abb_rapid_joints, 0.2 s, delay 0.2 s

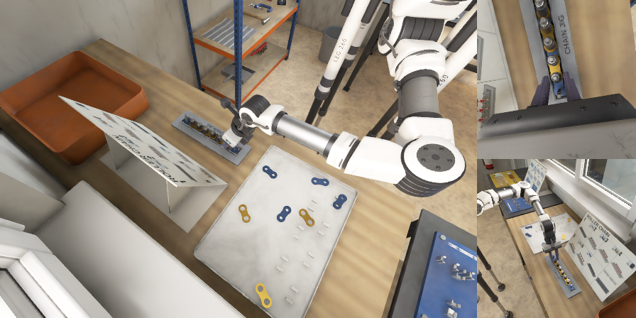R joints -28 84 104 120 105 57 -4, 586 -307 845, 1 -41 -91, -100 0 -1, 28. Torso joints 679. Base. Camera 928 -23 1473, -42 -30 -86, -58 81 0
MoveAbsJ [-28.4,84.0,104.1,120.1,104.7,57.0,-4.5], vmax, fine, tool0;
g_MoveTo 27.5;
Set_torso [678.9];
Set_base [0.0,0.0,0.0];

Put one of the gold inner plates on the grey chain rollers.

MoveAbsJ [-31.3,88.5,99.7,119.4,94.2,61.0,6.1], vmax, fine, tool0;
Set_base [0.0,0.1,0.0];
